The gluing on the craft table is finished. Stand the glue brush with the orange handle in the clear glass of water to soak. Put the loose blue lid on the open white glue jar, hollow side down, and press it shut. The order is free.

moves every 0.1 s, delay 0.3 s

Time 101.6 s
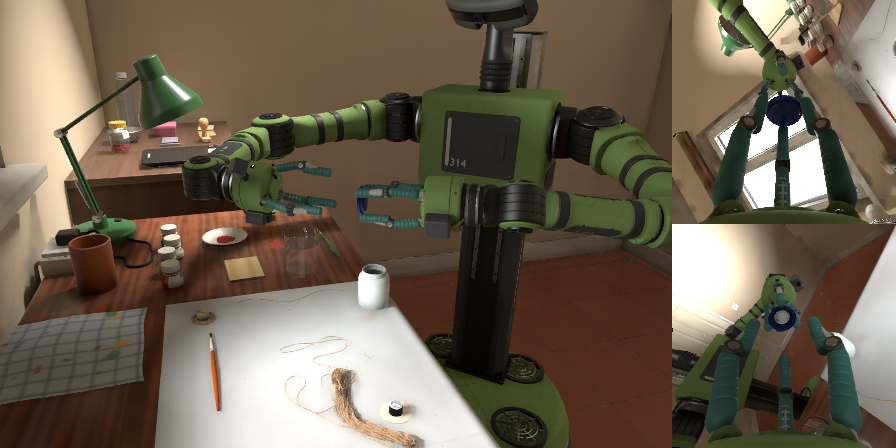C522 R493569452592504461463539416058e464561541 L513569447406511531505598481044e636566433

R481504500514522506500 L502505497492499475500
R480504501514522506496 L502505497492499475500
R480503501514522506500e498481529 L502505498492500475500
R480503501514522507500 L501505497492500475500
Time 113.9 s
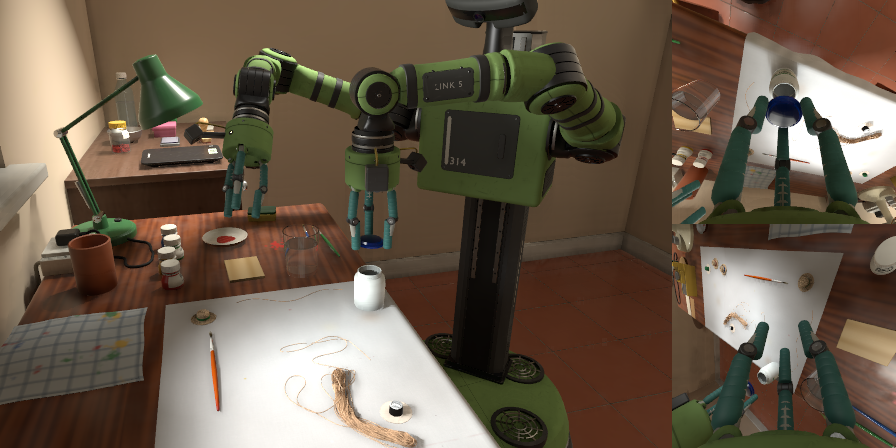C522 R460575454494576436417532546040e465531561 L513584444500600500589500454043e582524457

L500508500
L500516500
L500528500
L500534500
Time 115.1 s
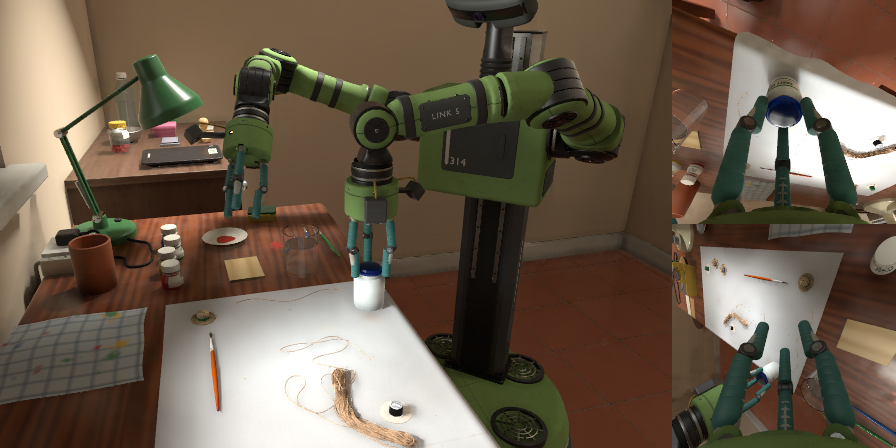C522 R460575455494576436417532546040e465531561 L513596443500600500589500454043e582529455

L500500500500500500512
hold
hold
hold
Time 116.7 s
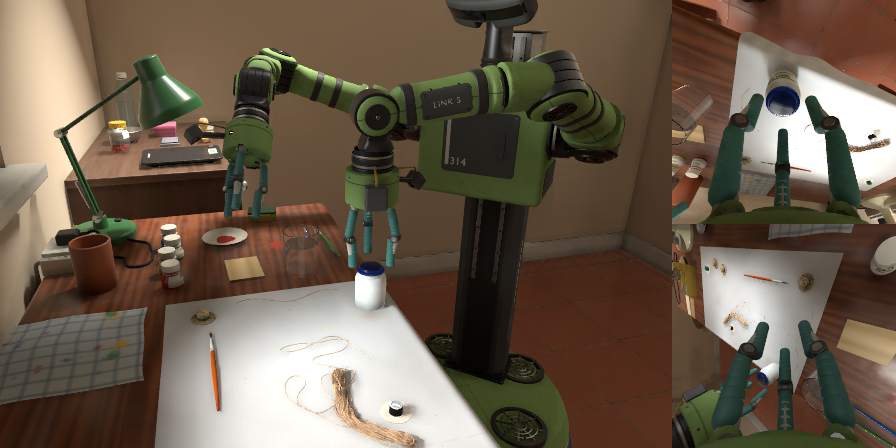C522 R460575454494576436417532546040e465531561 L513591443500600500589500454056e582527456

hold
hold
L500502500
L500507500
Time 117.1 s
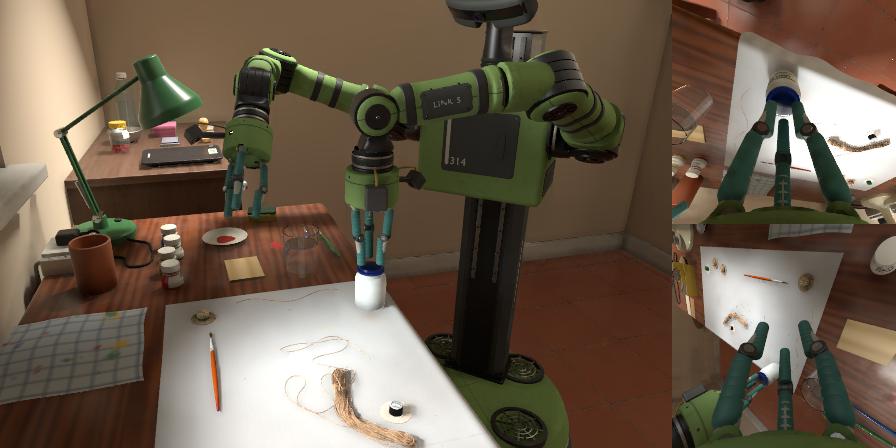C522 R460575454494576436417532546040e465531561 L513591443500600500589500454022e582527456

L500511500
L500514500
L500514500
L500514500
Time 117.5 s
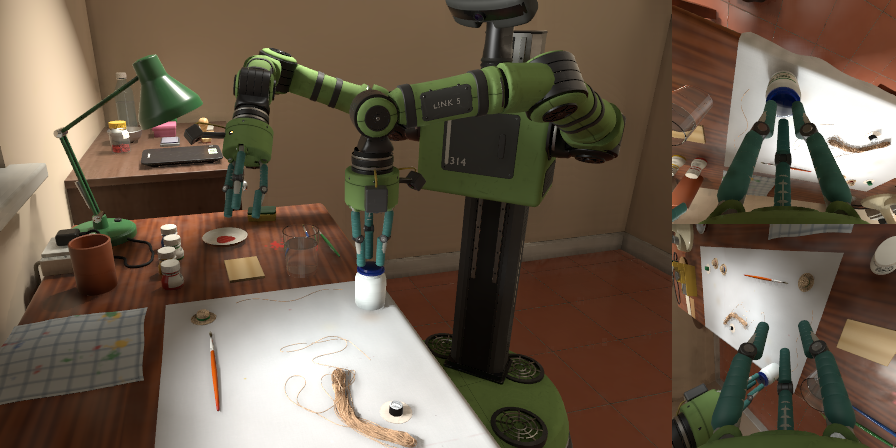C522 R460575454494576436417532546040e465531561 L513592443500600500589500454022e582527456

L500516500
hold
hold
hold
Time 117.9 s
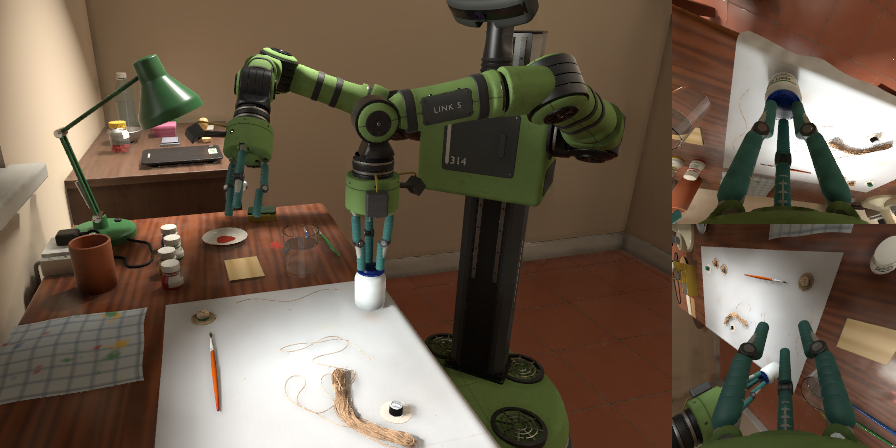C522 R460574455494576436417532546040e465530561 L513594443499600500589501455022e582528455

hold
hold
hold
hold
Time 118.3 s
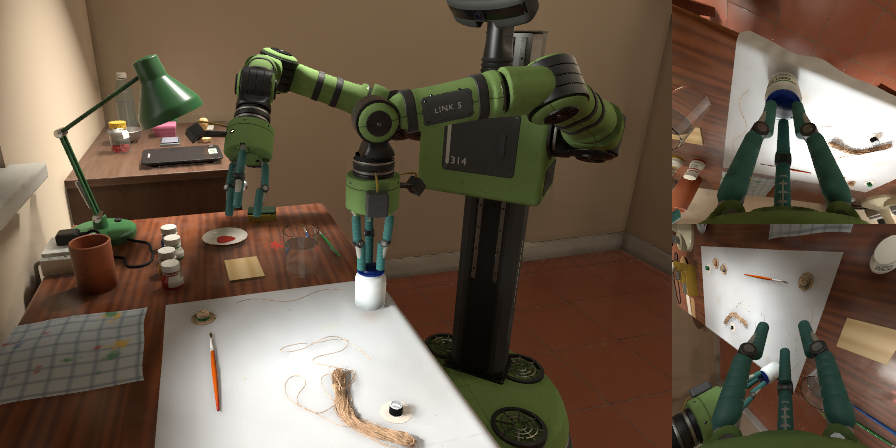C522 R461574455494576436417532546040e465531561 L513594443499600500589501455022e582528455

hold
hold
hold
hold
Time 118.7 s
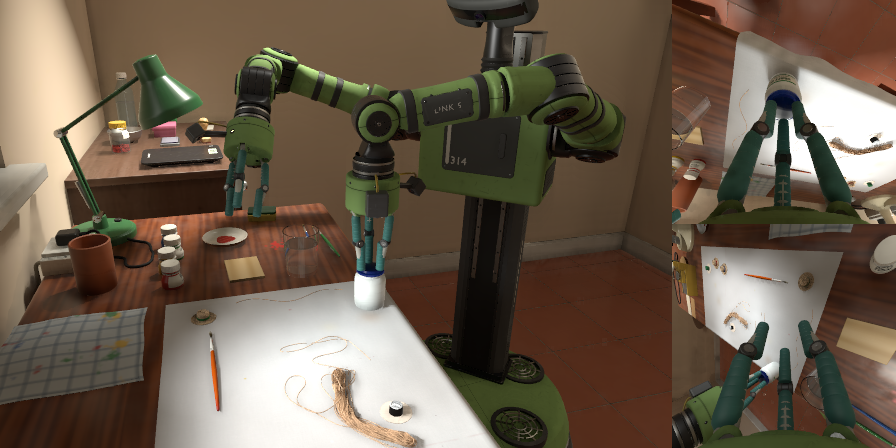C522 R461574455494576436417532546040e465531561 L513594443499600500589501455022e582528455

hold
hold
hold
hold
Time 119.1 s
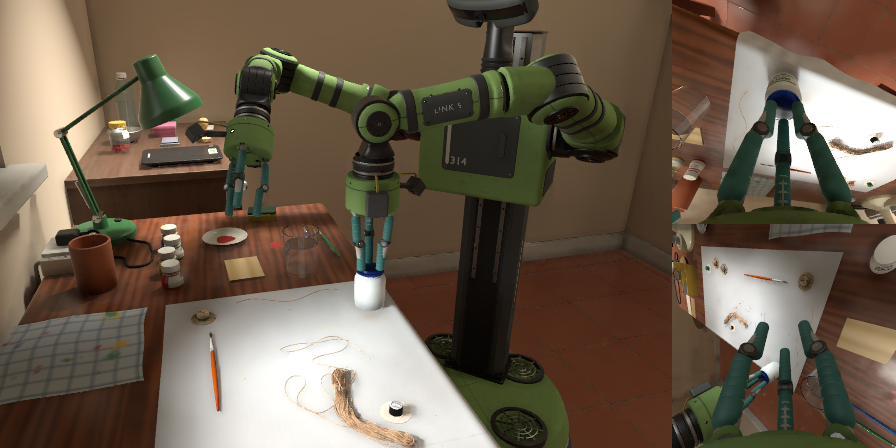C522 R461574455494576436417532546040e465531561 L513594444499600500589501455022e582528455

hold
hold
hold
hold
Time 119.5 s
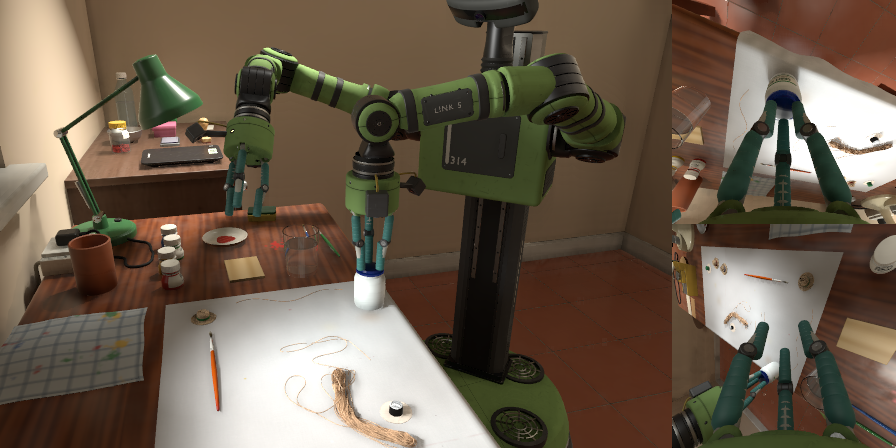C522 R461574455494576436417532546040e465531561 L513594444499600500589501455022e582528455

hold
hold
hold
hold
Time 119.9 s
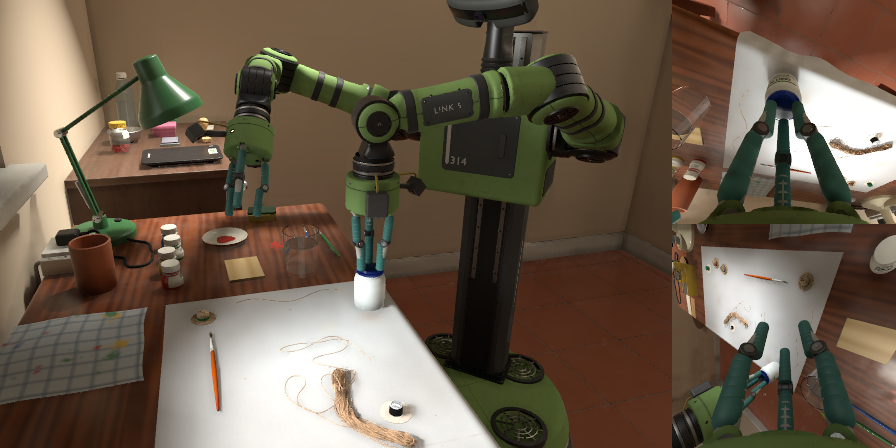C522 R461574455494576436417532546040e465531561 L513594444499600500589501455022e582528455

hold
hold
hold
hold
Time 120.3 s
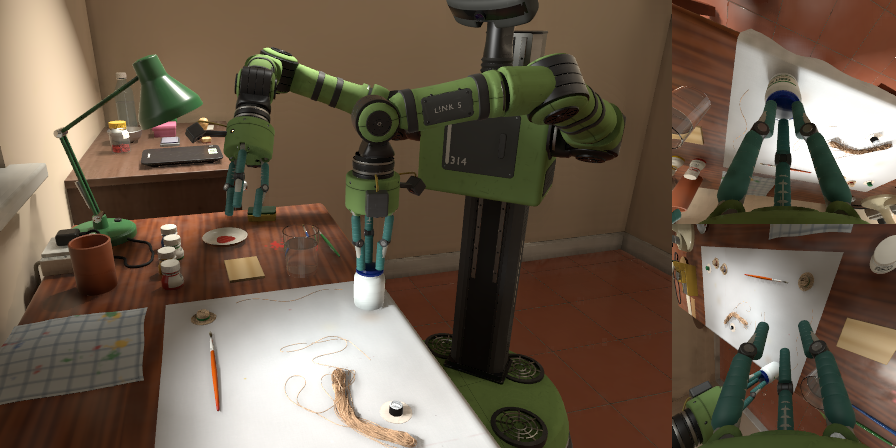C522 R461574455494576436417532546040e465531561 L513594444499600500589501455022e582528455

hold
hold
hold
hold
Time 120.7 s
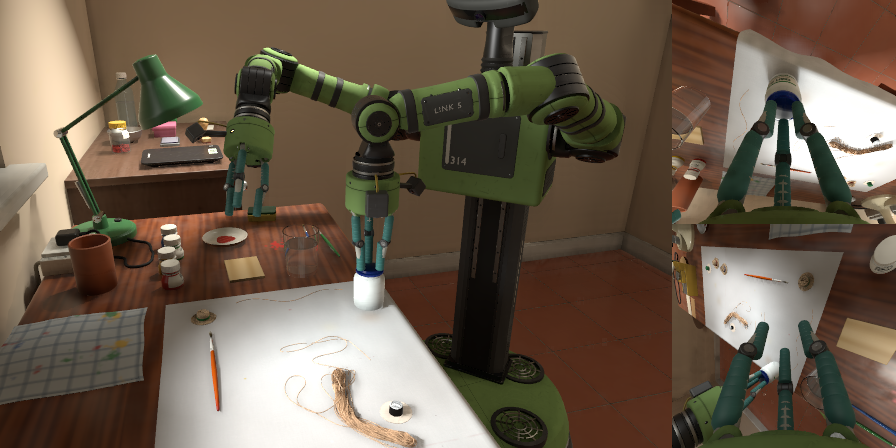C522 R461574455494576436417532546040e465531561 L513594444499600500589501455022e582528455

hold
hold
hold
hold
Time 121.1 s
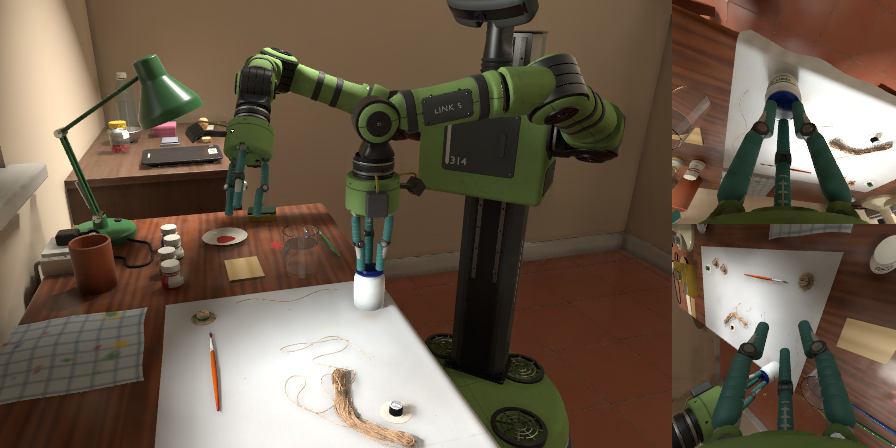C522 R461574455494576436417532546040e465531561 L513594444499600500589501455022e582528455

hold
L500511499
L500506499
L500500500
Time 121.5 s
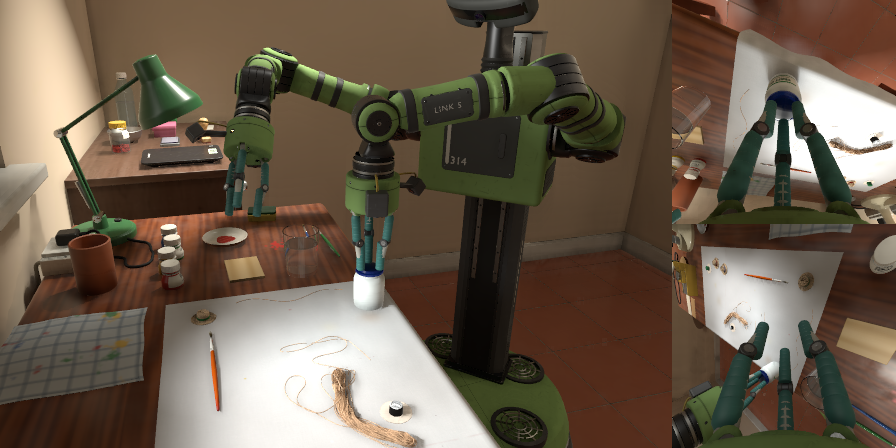C522 R460574455494576436417532546040e465531561 L513594444499600500589501455022e582528455

L500496500
L501496501
L501496502500501500534
L502497502
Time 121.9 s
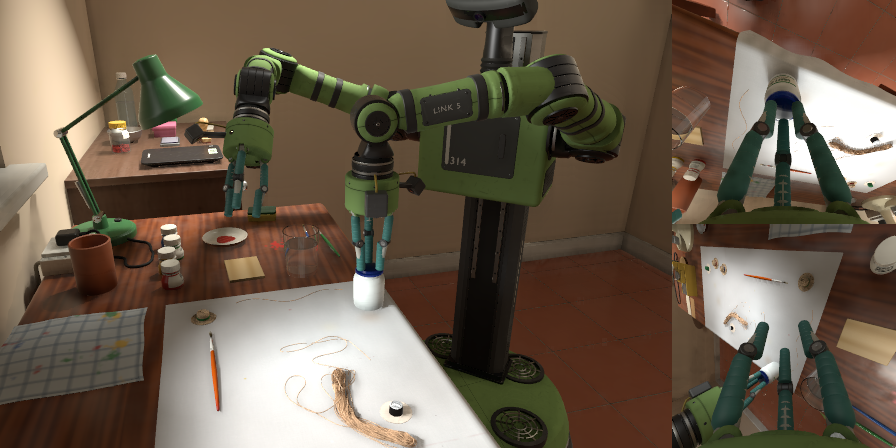C522 R460575455494576436417532546040e465531561 L513594443500600500589500455022e582528455

hold
hold
L500501500
R500501500 L500506500
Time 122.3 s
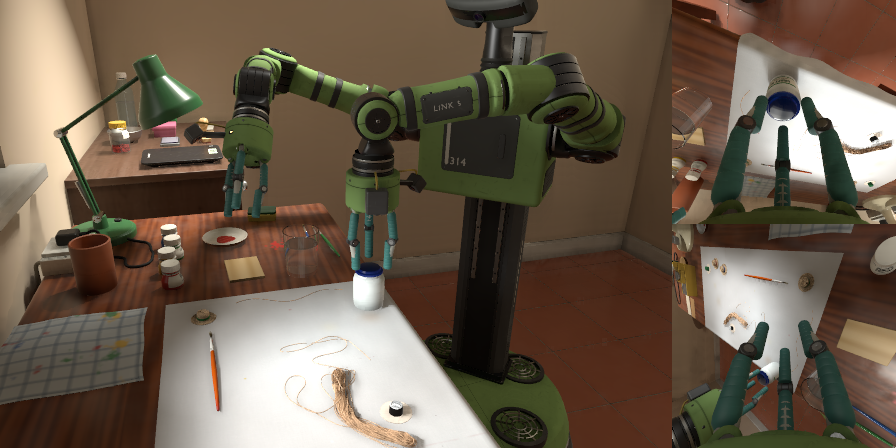C522 R460574454494576436417532546040e465531561 L514593444500600500589500454056e582527455

L500511501
L500512500
hold
hold
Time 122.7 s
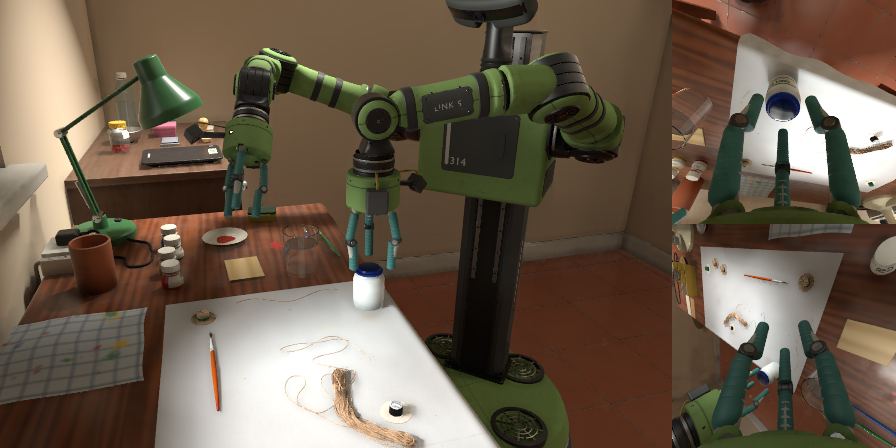C522 R460575454494576436417532546040e465531561 L514594444500600500589500454056e582528455

hold
L500501500500500500474
hold
hold
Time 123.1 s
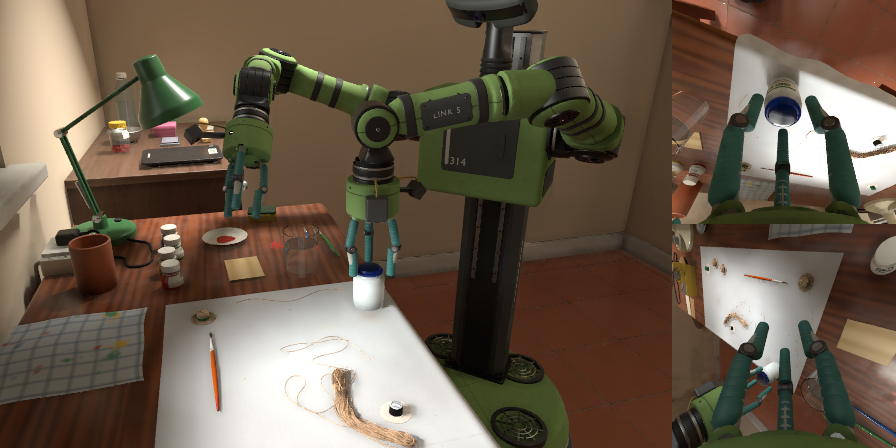C522 R460575454494576436417532546040e465531561 L514596444500600500589500454056e582529454

hold
hold
hold
L500499500
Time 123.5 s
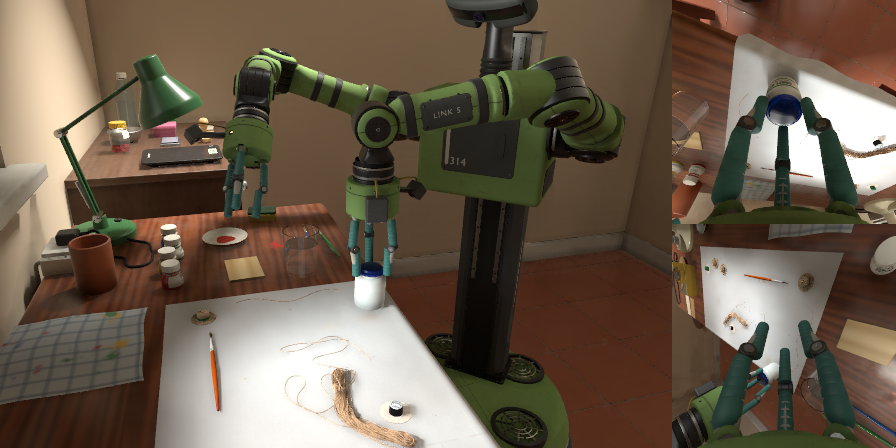C522 R460575454494576436417532546040e465531561 L514596444500600500589500454044e582529454

L500498500
L500496500
L500496500
L500496500
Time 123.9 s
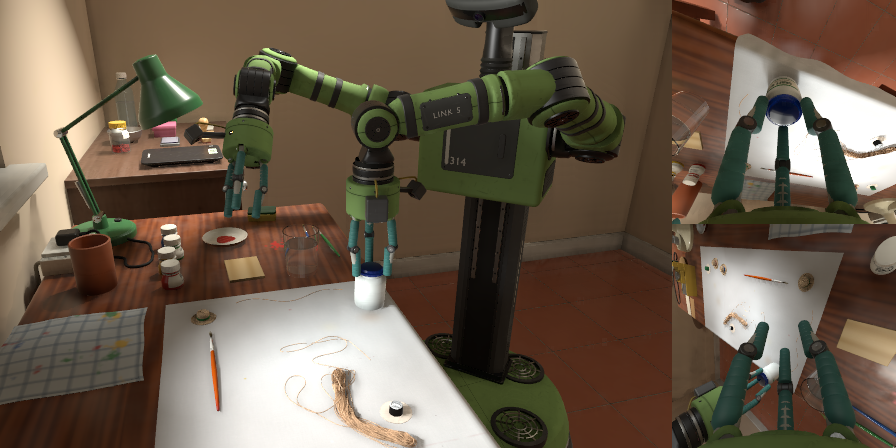C522 R460575454494576436417532546040e465531561 L514596444500600500589500454044e582529454

hold
hold
hold
L500502500
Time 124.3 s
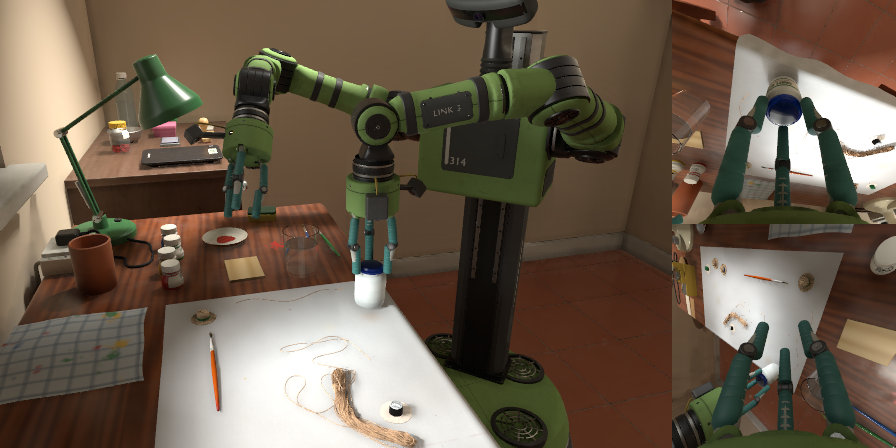C522 R460575454494576436417532546040e465531561 L514595444500600500589500454044e582528454

L500504500
L500505500
L500505500500499500514
Le499498502
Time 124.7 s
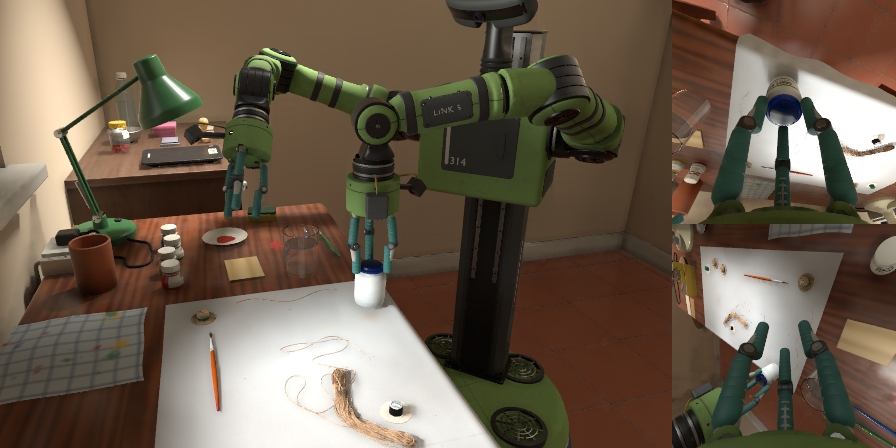C522 R460575454494576436417532546040e465531561 L514595444500600500589500454044e582528454

hold
hold
L500498500
L500487500
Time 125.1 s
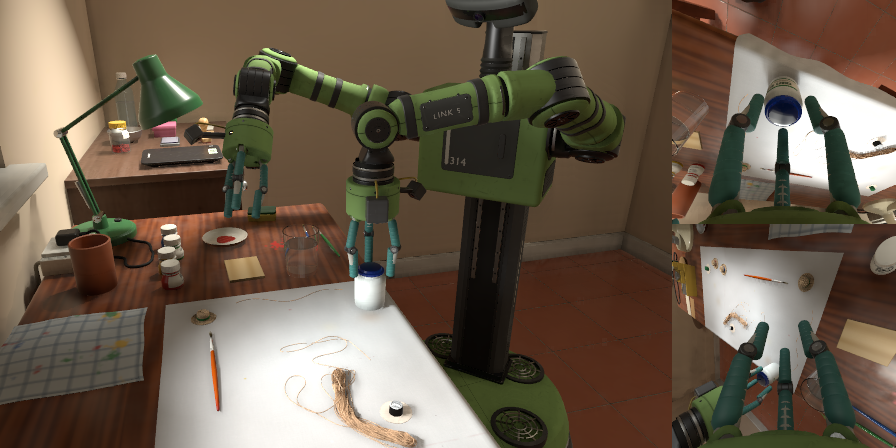C522 R460575454494576436417532546040e465531561 L514596444500600500589500454058e582528455

R500501498500500500495 L501472500
R499504487 L508455499
R498509474501500500487 L518445498
R497514456 L536449495e536465495
